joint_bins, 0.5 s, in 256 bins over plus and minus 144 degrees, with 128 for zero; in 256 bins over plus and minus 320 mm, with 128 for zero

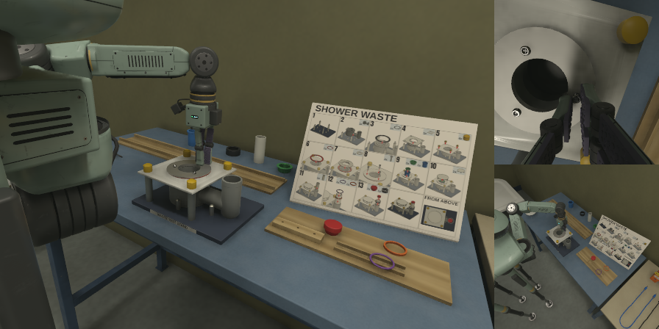R joints -75 112 74 119 63 93 -151, 609 66 970, 0 0 -100, 97 23 0, 8. Torso joints 619. Base. Camera 40 -398 1252, 81 46 -37, 52 -85 7

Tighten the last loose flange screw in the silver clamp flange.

129 123 125 129 131 133 159 0 128 128 128 128
